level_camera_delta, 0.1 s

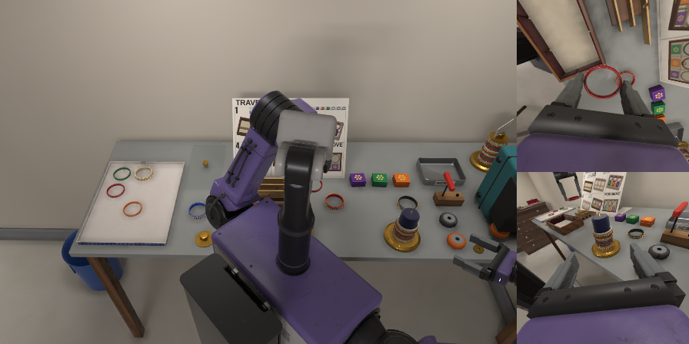R 576 981 641, -69 21 69, 71 0 71, 94. L 154 935 872, -1 100 1, 55 0 84, 67. Base. Camera 1858, -2 71 70, 100 2 0

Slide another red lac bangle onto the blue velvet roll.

R500500500 L563494475499513499499 B500500500
